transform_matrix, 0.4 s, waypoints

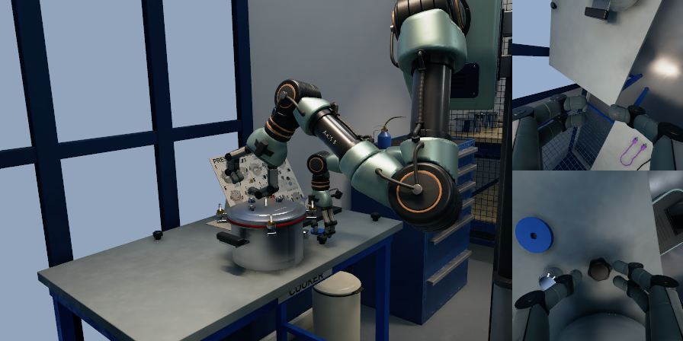R 457 -247 41, 0 0 -100, -85 53 0, 41, tips 0 -30 146, 12 28 146, -12 28 147. L 438 282 319, 58 0 -81, -81 0 -58, 25, tips 0 22 130, 12 -20 131, -12 -20 130. Base. Camera -56 1112 556, 47 -86 -20, -88 -48 -4
right matrix: -0.532 -0.847 -0.001 0.457 -0.847 0.532 0.001 -0.247 0.000 0.002 -1.000 0.041; gripper: 0.041; thumb: 0.000 -0.030 0.146; index: 0.012 0.028 0.146; middle: -0.012 0.028 0.147
left matrix: -0.003 -0.814 0.581 0.438 -1.000 0.002 -0.003 0.282 0.001 -0.581 -0.814 0.319; gripper: 0.025; thumb: 0.000 0.022 0.130; index: 0.012 -0.020 0.131; middle: -0.012 -0.020 0.130
base: 0.000 0.000 0.000

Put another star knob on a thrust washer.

right matrix: -0.532 -0.847 0.001 0.457 -0.847 0.532 0.000 -0.247 0.000 -0.001 -1.000 0.027
left index: 0.012 -0.021 0.130
